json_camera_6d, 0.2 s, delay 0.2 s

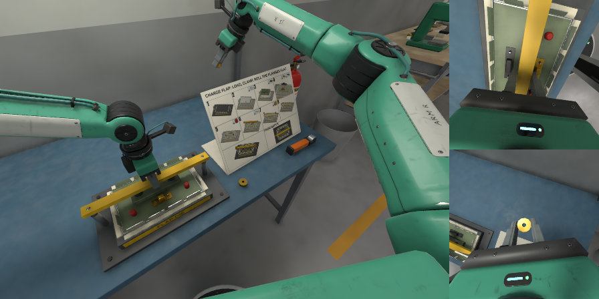R -24 -330 672, -48 43 77, 44 -63 63, 28. L -208 89 525, 0 71 71, 55 59 -59, 28. Base. Head -10 45. Camera 1396, 0 -70 -71
{"right": {"position": [-0.024, -0.330, 0.672], "rotation": [-0.760, -0.641, -0.111, 0.444, -0.635, 0.633], "gripper": 0.028}, "left": {"position": [-0.208, 0.089, 0.525], "rotation": [0.835, -0.391, 0.388, 0.551, 0.590, -0.590], "gripper": 0.028}, "base": [0.000, 0.000, 0.000], "head": [-0.176, 0.786]}

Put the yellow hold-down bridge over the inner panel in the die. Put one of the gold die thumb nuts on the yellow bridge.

{"right": {"position": [-0.024, -0.330, 0.672], "rotation": [-0.759, -0.642, -0.111, 0.444, -0.634, 0.633], "gripper": 0.000}, "left": {"position": [-0.209, 0.092, 0.527], "rotation": [0.834, -0.392, 0.388, 0.552, 0.591, -0.589], "gripper": 0.000}, "base": [0.000, 0.000, 0.000], "head": [-0.175, 0.786]}
